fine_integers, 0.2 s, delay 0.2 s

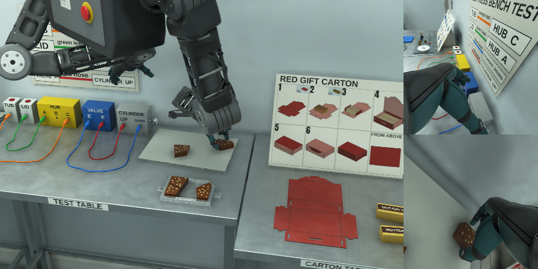R 397 8 31, 14 -41 -90, 95 32 1, 36, tips 15 12 124, 15 82 125, 6 44 74, -10 40 66. L 213 240 254, 56 27 -78, 57 -81 13, 96, tips 15 12 123, 21 -106 124, 4 -106 125, -13 -107 122. Base. Camera -627 -1074 920, 57 65 -50, 76 -66 0
39729,846,3087,16099,22304,-3619,3607,1479,1166,12407,1465,8179,12530,641,4367,7409,-973,4034,6615,21265,23990,25360,-27378,-9396,-10050,9600,1503,1198,12309,2111,-10566,12423,397,-10620,12530,-1255,-10690,12154,0,0,0

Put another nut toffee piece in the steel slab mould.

39747,852,2873,16100,22306,-3612,2929,1479,1666,12407,1465,7679,12530,643,4371,7378,-987,4059,6537,21278,23983,25360,-27381,-9396,-10051,9600,1501,1195,12310,2112,-10563,12425,396,-10616,12531,-1257,-10692,12153,3,1,2
